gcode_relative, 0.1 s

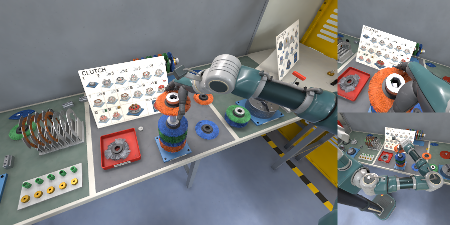R 522 -45 292, -9 38 -92, 97 23 0, 96, tips 15 -21 118, 21 114 120, 4 110 122, -13 107 121, -28 104 102. Base. Head -3 49. Camera 132 -9 692, 66 -4 -75, -6 -100 0

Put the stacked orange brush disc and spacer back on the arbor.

G91 G1 X-0.4 Y0.1 Z-4.8
M100 (ring) 0.5 -1.0 0.7
